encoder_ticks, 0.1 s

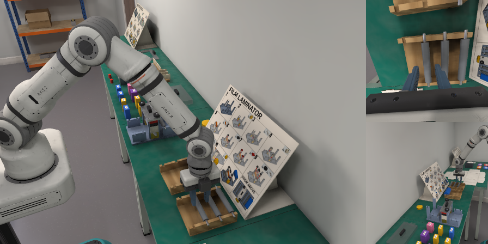R joints 35 44 100 0 37 61, 516 -316 74, 0 0 -100, 99 -10 0, 33. Torso joints 537. Base. Camera 205 -889 789, 35 76 -55, 90 -43 -3
2444,2543,3182,2049,2468,2740,33,537,0,0,2048

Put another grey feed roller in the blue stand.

2444,2550,3181,2048,2461,2742,33,537,0,0,2048
